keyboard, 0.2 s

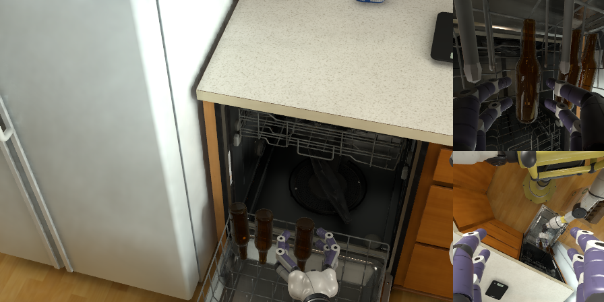R 478 939 790, 0 100 0, -97 0 -25, 202, tips 29 -117 235, 29 116 235, -29 116 235, -29 -116 235. L 151 1891 1254, -8 13 99, -100 -5 -8, 84, tips 29 55 234, 29 -55 234, -29 -55 234, -29 55 234. Camera 2261, -4 75 66, 100 5 0

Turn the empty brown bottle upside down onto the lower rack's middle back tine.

L> d1 r26 s2 middle 0 -1 0
